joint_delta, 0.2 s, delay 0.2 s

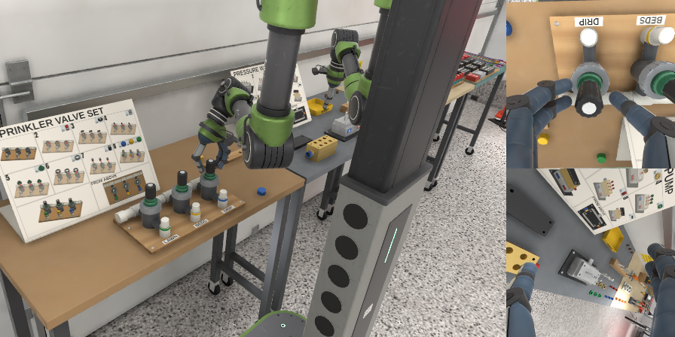R joints 41 -10 125 0 -110 0, 388 -486 261, 53 -46 -71, 53 -47 71, 126, tips 0 -75 146, 12 74 147, -12 74 147. L joints -33 -5 100 -38 -111 -73, 381 103 127, 0 0 -100, 11 99 0, 43, tips 0 31 145, 12 -30 146, -12 -30 147. Torso joints 843. Camera -433 893 792, 55 -67 -50, -73 -67 11

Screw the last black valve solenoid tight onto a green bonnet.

Ri500500500m500500500 L500501499501499503481t500488500i500512500m500512500
